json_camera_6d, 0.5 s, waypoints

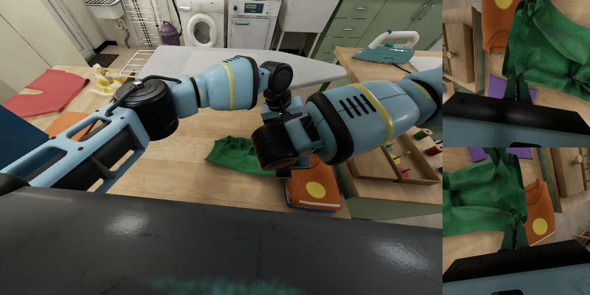R 202 56 447, 50 27 82, 86 -11 -49, 4. L 227 -52 515, 44 63 64, -86 11 49, 4. Base. Head 6 57. Camera 1329, 0 -54 -84
{"right": {"position": [0.202, 0.056, 0.447], "rotation": [0.044, -0.955, 0.293, 0.864, -0.111, -0.492], "gripper": 0.004}, "left": {"position": [0.227, -0.052, 0.515], "rotation": [-0.239, 0.773, -0.588, -0.864, 0.106, 0.492], "gripper": 0.004}, "base": [0.000, 0.000, 0.000], "head": [0.099, 1.001]}

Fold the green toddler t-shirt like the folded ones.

{"right": {"position": [0.158, 0.047, 0.451], "rotation": [0.031, -0.954, 0.300, 0.838, -0.139, -0.527], "gripper": 0.004}, "left": {"position": [0.186, -0.060, 0.520], "rotation": [-0.243, 0.772, -0.587, -0.838, 0.139, 0.528], "gripper": 0.005}, "base": [0.000, 0.000, 0.000], "head": [0.099, 1.000]}
